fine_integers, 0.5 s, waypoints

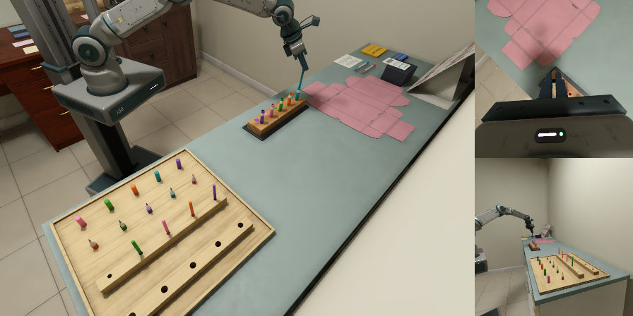R 760 379 194, 45 24 -86, 47 -88 0, 6. Camera 942 -566 657, -30 61 -73, 89 46 2
76011,37852,19417,-28198,-7122,-7828,621

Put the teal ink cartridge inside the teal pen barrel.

75960,37876,17476,-28189,-7129,-7831,0
